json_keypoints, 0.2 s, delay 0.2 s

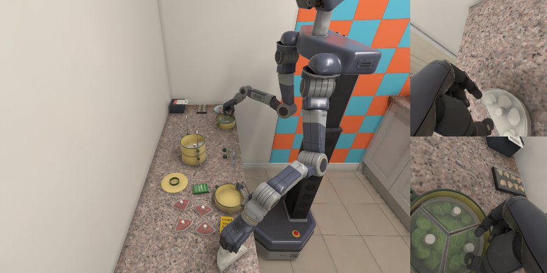R 372 -378 65, 0 0 -100, 87 -50 0, 15, tips 15 26 124, 15 68 125, 6 44 75, -10 40 66, -21 39 60. L 416 601 101, 0 0 -100, -86 -51 0, 19, tips 15 -23 124, 15 -71 125, 6 -43 74, -10 -40 66, -21 -39 60. Base. Camera 474 1012 872, 4 -81 -58, -100 -3 -3
{"right": {"points": [372.3, -378.0, 185.5, 356.8, -369.2, 65.5, 387.1, -386.5, 65.4], "thumb": [14.9, 26.0, 124.2], "index": [15.2, 68.1, 125.1], "middle": [6.4, 43.9, 74.6], "ring": [-10.0, 39.9, 65.8], "little": [-21.3, 39.0, 59.8]}, "left": {"points": [416.2, 601.1, 221.4, 399.3, 590.9, 101.5, 432.9, 610.8, 101.4], "thumb": [14.9, -22.9, 124.3], "index": [15.0, -70.7, 125.1], "middle": [6.3, -43.0, 74.5], "ring": [-9.8, -40.4, 66.0], "little": [-21.3, -39.0, 59.6]}, "base": [0.0, 0.0, 0.000]}

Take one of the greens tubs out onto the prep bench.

{"right": {"points": [368.8, -380.2, 168.8, 355.7, -372.7, 48.8, 381.2, -387.3, 48.7], "thumb": [14.9, 28.6, 123.7], "index": [15.2, 65.2, 124.5], "middle": [6.4, 43.9, 74.0], "ring": [-10.0, 39.9, 65.7], "little": [-20.8, 39.4, 58.9]}, "left": {"points": [416.2, 601.1, 221.2, 399.2, 590.8, 101.3, 432.9, 610.7, 101.2], "thumb": [14.3, -22.6, 124.2], "index": [14.7, -70.6, 125.1], "middle": [6.2, -43.2, 74.7], "ring": [-9.9, -40.4, 66.1], "little": [-21.1, -39.2, 59.7]}, "base": [0.1, 0.1, 0.000]}
